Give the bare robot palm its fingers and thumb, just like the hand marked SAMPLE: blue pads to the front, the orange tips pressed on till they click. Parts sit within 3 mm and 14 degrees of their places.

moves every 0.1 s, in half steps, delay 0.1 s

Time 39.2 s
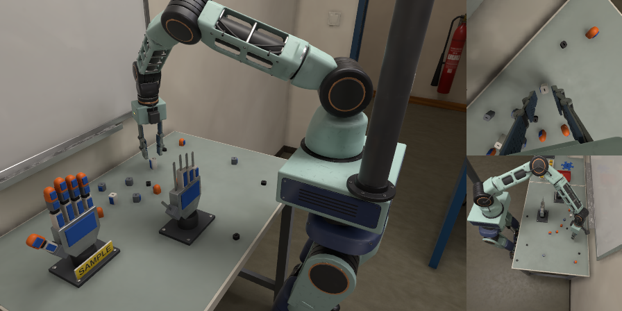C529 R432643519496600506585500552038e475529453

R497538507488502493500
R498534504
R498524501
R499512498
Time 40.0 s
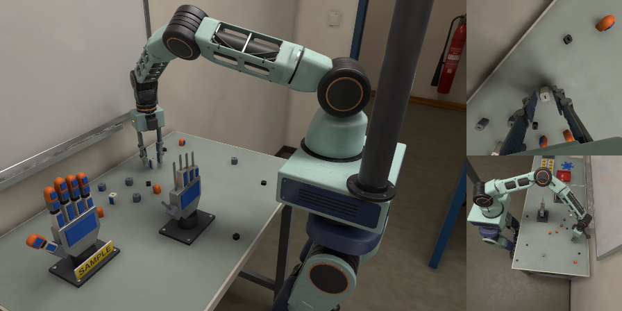C529 R431651520500600500586500551038e474536458

hold
hold
hold
hold
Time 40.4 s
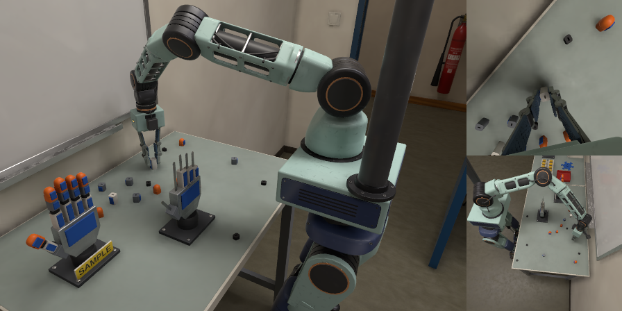C529 R431651520500600500586500551021e474536458

hold
R500498500
R500484500
R502466496500496500500
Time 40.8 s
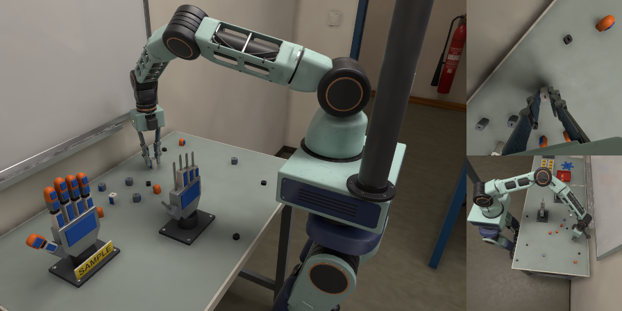C529 R431651520500600500586500551021e474536458

R510446476500482500500
R516434453500466500500
R526432432499452498500e523418441
R532432416499442498500
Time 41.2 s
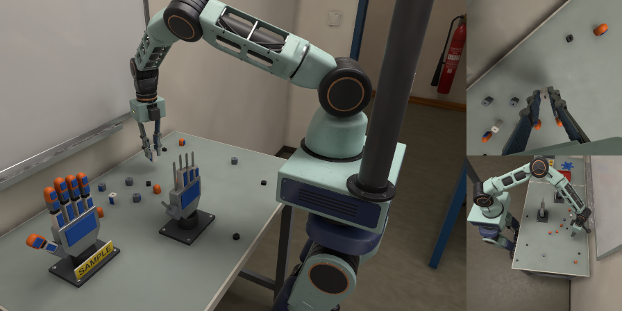C529 R434639513499600500575501566021e477525453

R534432410501438497500
R535430409501434497500
R537432408498434497500
R537432408498434497500
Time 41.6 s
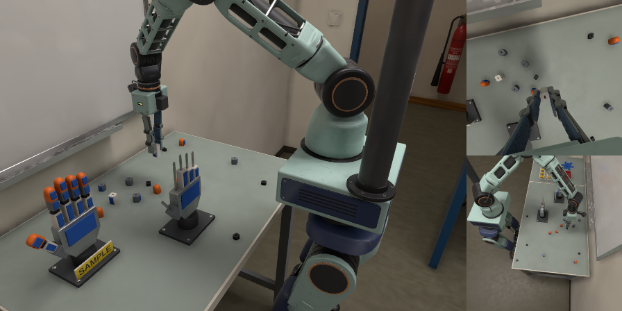C529 R442622491499600500531500595021e489500437

R535432409499434498500
R534432407499434498500e576432459
R535432409499434498500e579440464
R534434410501436497500
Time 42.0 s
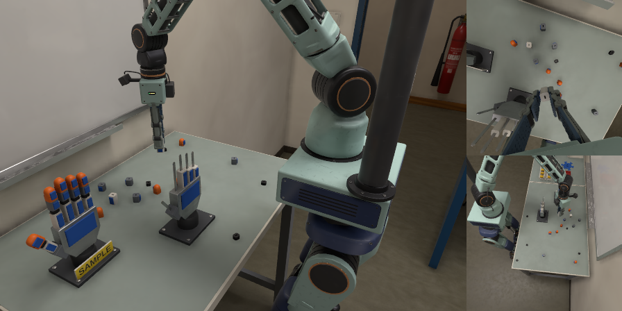C529 R450607471499600500483500599021e507485429

R535432409501434497500
R535434409499434498500
R536440406498434497500
R536450403498434497500
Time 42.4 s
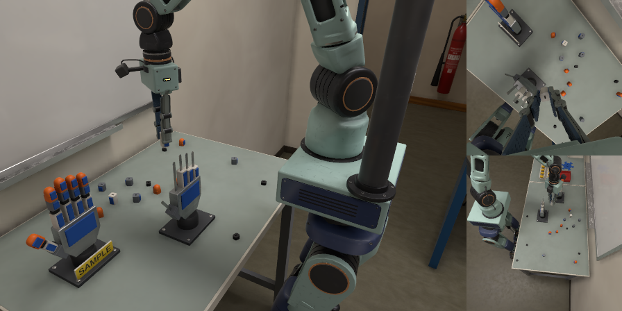C529 R458593451499600500438499579021e527474427

R536470406499438498500
R532492418500448500500
R520514448499468498500
R509524474499486498500
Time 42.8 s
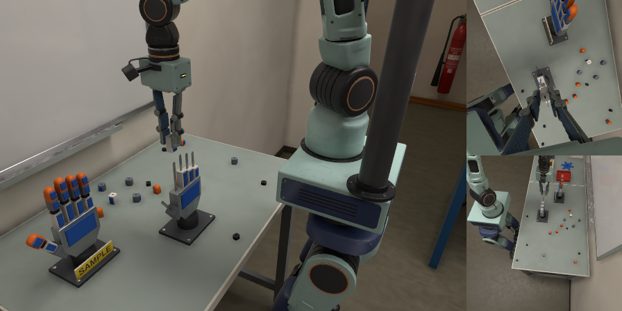C529 R464591435500600501414499551021e536471427

R502518492499496498500
hold
hold
hold
R500504500
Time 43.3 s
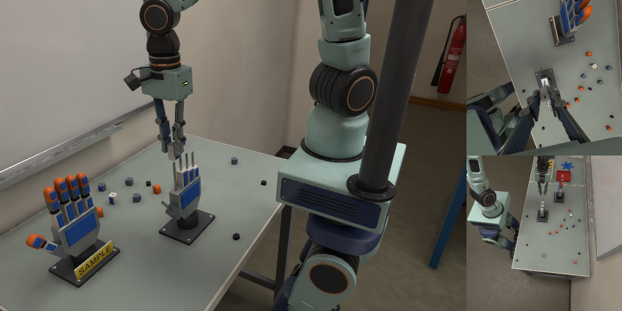C529 R464593434500600500413500549021e535472427

R500508500
R500510500500502500500
R500510500
R500512500
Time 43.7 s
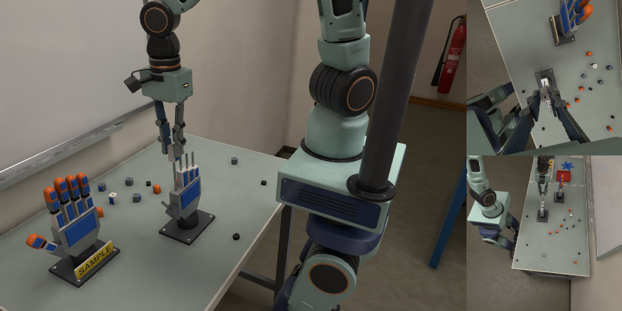C529 R464595434500600500413500550021e534472426

R500512500
R500510500
R500506500
hold
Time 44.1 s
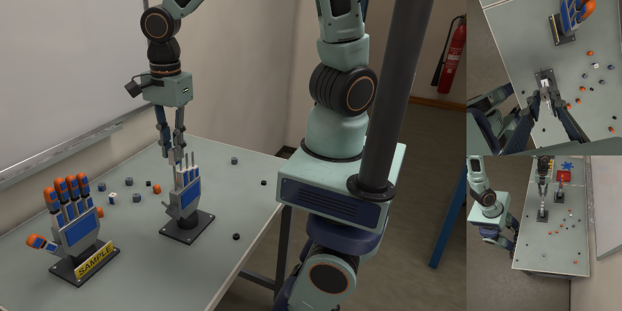C529 R464597434500600500413500550021e532473426

R500500500
hold
R500502500
R500514500
R500530500
R500546500
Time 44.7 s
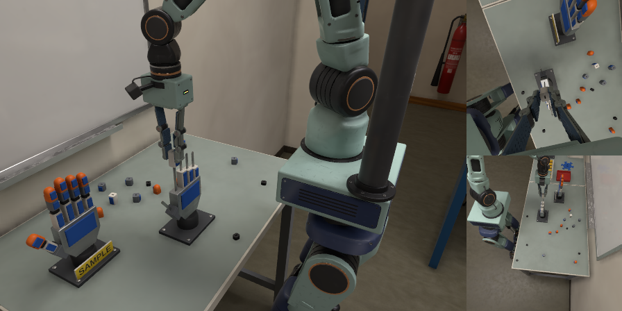C529 R464599434500600500413500550021e530473425

R500556500
R501558502e461518481
R500554500
R500540500
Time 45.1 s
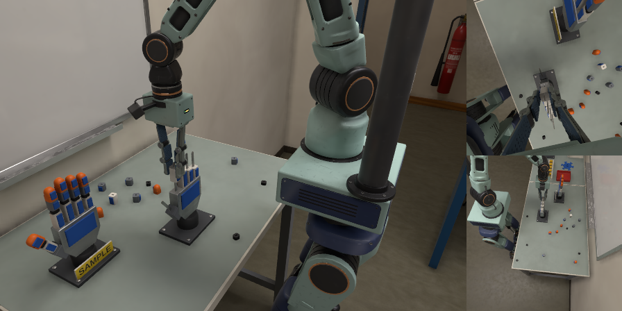C529 R464611434501600500413500550021e521477421

R501526502499500503517
R502512499
hold
hold
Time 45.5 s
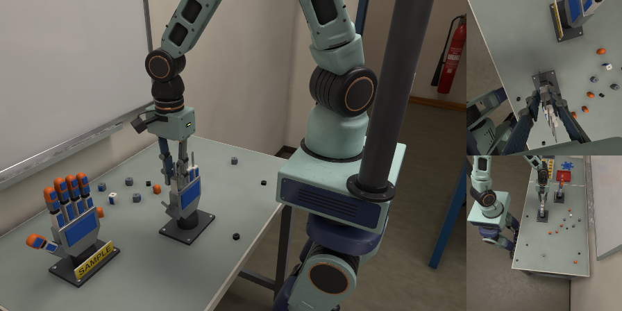C529 R464616433500600500413500550035e519478421

hold
hold
R498482501
R498462501
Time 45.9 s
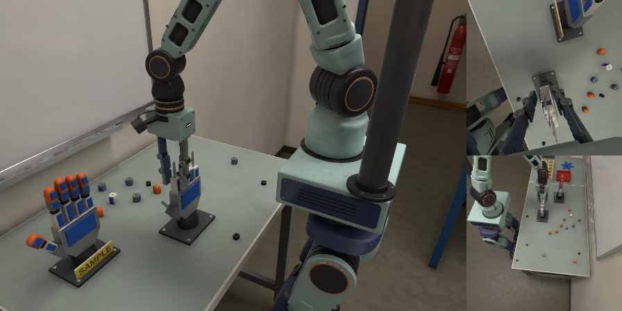C529 R464615434500600500413500550038e520478421

R500436500
R497418502500502500500
R478414514499512498500
R457432526501524497500
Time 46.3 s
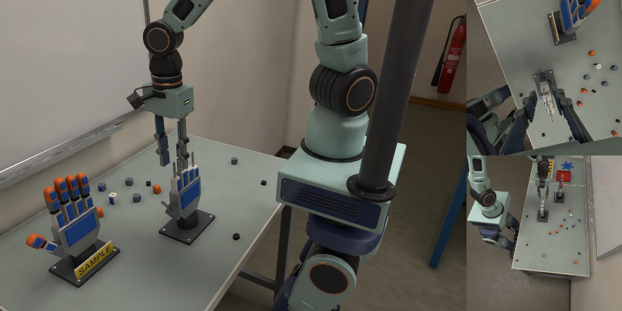C529 R463598435499600500415499553038e530473425

R434484542501540497500
R421536551500552500500e408540475
R418566553500558500500
R419576552500558500500
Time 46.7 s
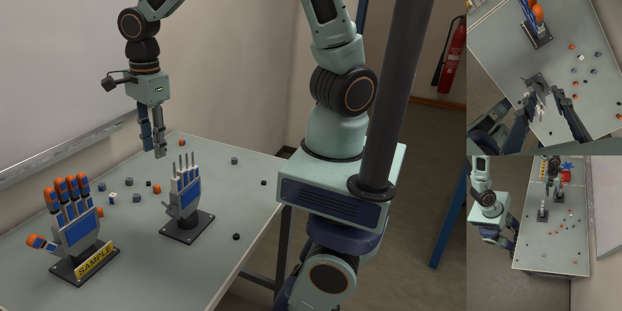C529 R447602445501600500439501579038e514481421

R424578551501556502500
R424580551501556502500
R424580551501556502500
R424582551502558503500
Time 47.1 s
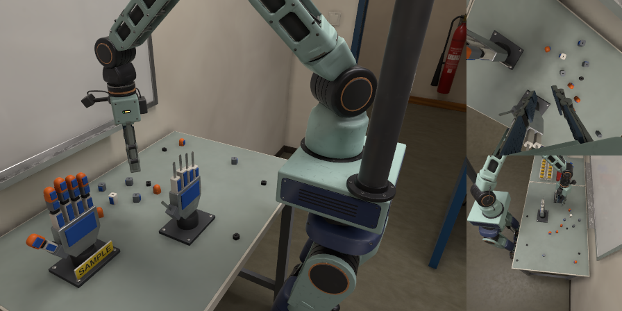C529 R431619456502600500476501597038e493498422

R424580551502556503500
R424578549499556503500e430600518
R434576545499548503500
R447572536502540503500
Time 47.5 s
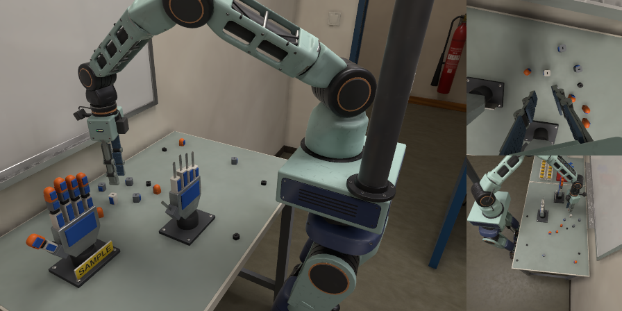C529 R415635466502600499516500599038e477519427

R468554521502524503500
R487540509
R497522502499502503500
hold
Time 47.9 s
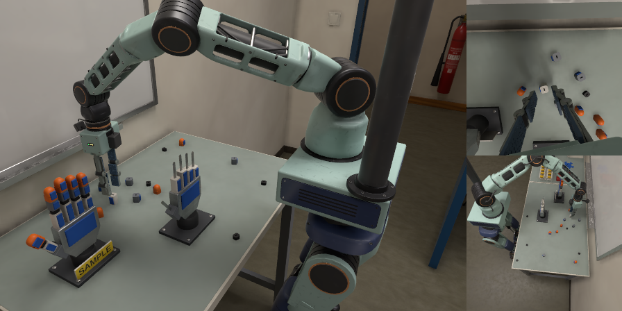C529 R411644469501600500526500597038e474527429

hold
hold
R499518498500502500500
R497536499500504500500
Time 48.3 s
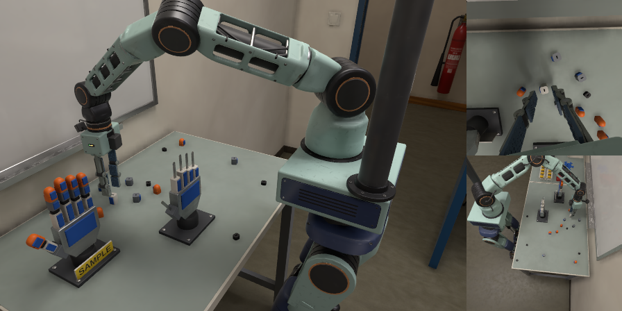C529 R411645468500600500527500596038e473528429

R498544501
R497536499
R502522499
hold
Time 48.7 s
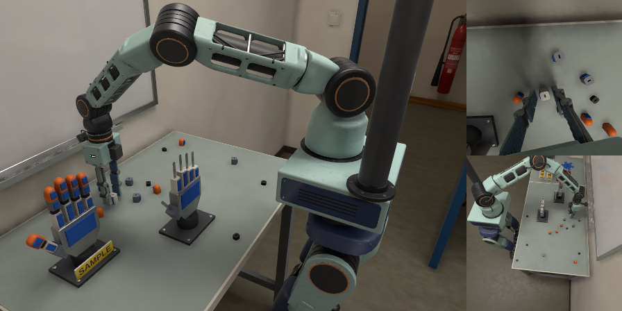C529 R410653468501600500528500596038e472533430

hold
hold
R500500500501500502462
hold
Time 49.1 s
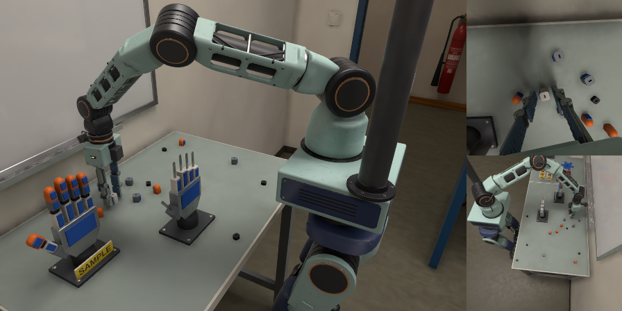C529 R410653468500600500528500596038e472533430

R500500500500500500500
hold
hold
R500500500
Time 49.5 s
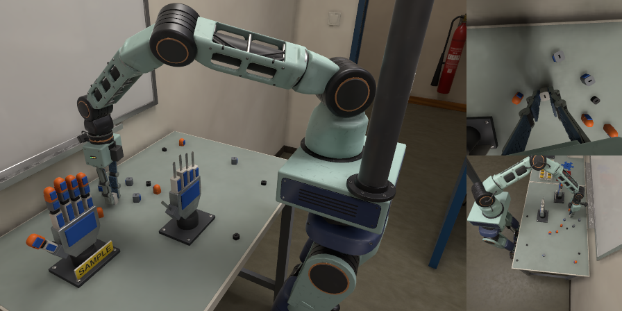C529 R410653468500600500528500596021e472533430

R500496500
R500480500
R504462495499496498500
R521444474499482491500
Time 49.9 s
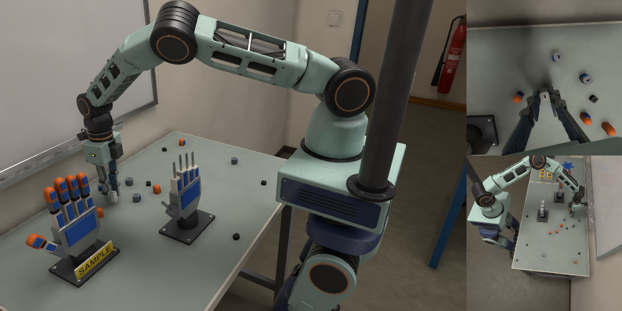C529 R411649468500600500527500596021e473530430

R539432450498464482500e522454464
R552428431499450477500e524454453
R562426420500442471500e529454447
R569428415502438470500e534456439
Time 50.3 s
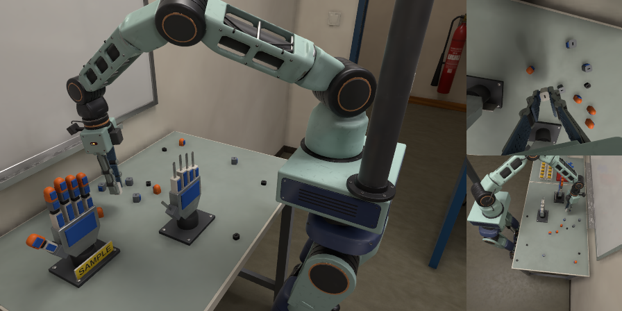C529 R421633455515599502493499600021e479518420

R569430415506438469500
R569432415509438470500
R569436415512436471500
R572446410517436472500
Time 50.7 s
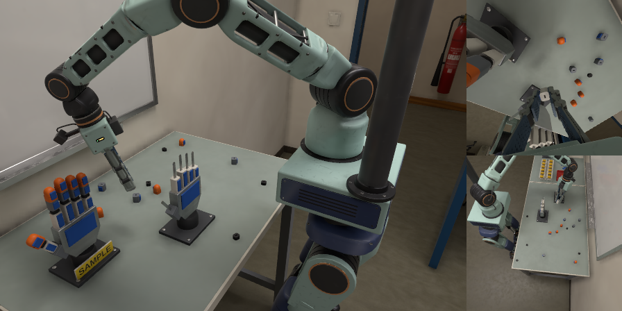C529 R436619437530594518448500586021e489508406

R573458408519436475500e565476410
R569478413520442479500
R564496423519450482500
R545514453514466488500
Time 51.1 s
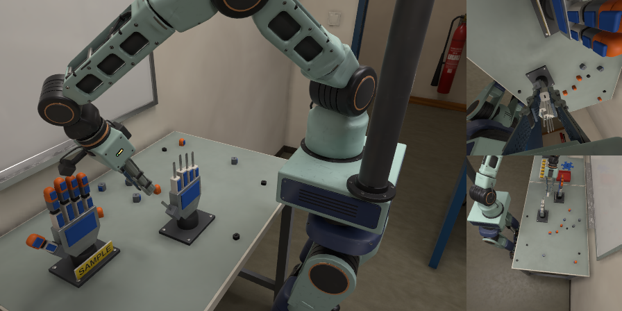C529 R451613418530584545417499556021e502504388

R528522484507482496500
R511516502
hold
hold
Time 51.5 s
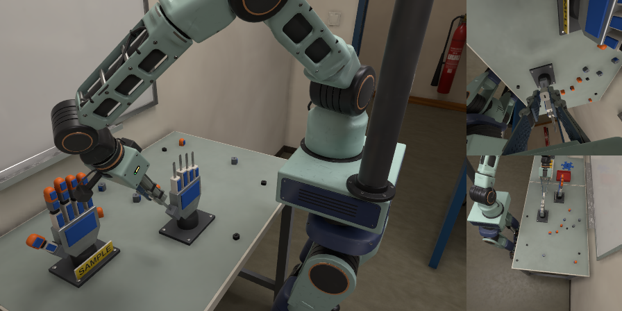C529 R454616416527582550413499549021e505505385

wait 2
R503502501
R504506502
R504510502
R503510505
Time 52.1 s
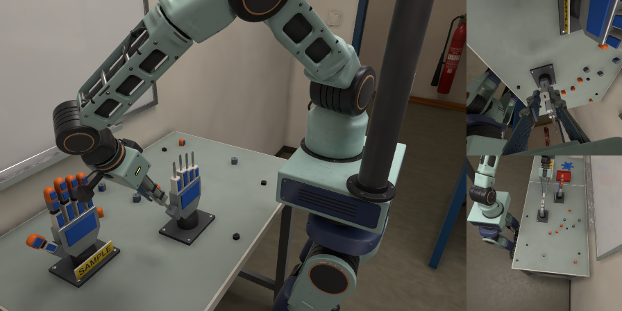C529 R455617416527582549413499549021e505505385

R503510505
R503508505
R503510505
R503510505
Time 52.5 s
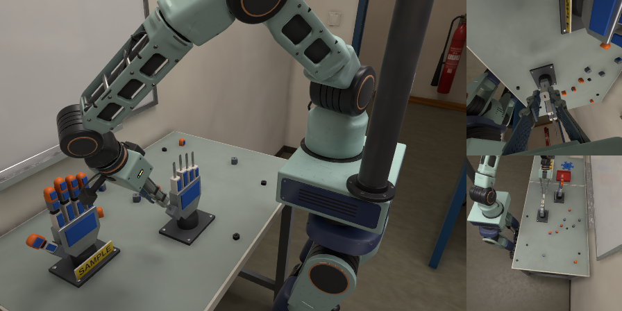C529 R456619417527582549413499549021e504506385

R502506503
hold
hold
R503510508
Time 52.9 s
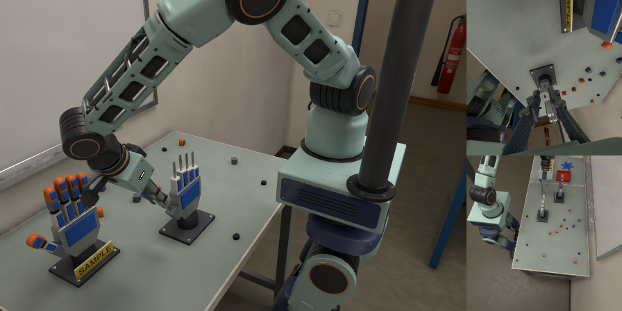C529 R456620418527582550413499549021e504506385

R507524514
R512536521
R513538523
R511530519e494512494
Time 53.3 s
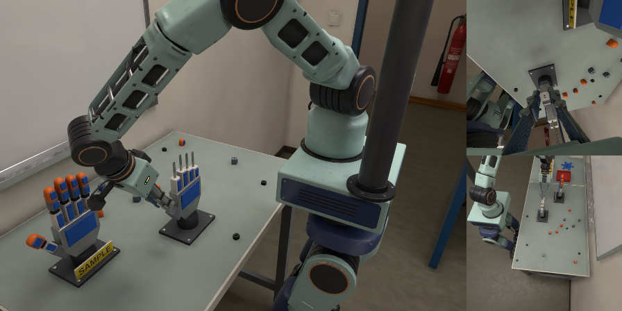C529 R458626421528582550413499549021e502507385

R508520512498500501517
R503510505500500500500
hold
hold
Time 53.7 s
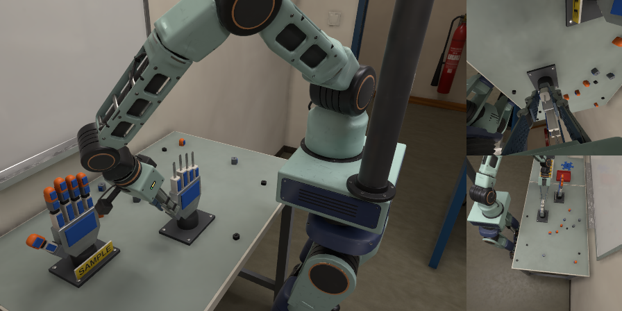C529 R459630424528582550413499549038e501509384

hold
hold
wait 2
R496486493
R491470482
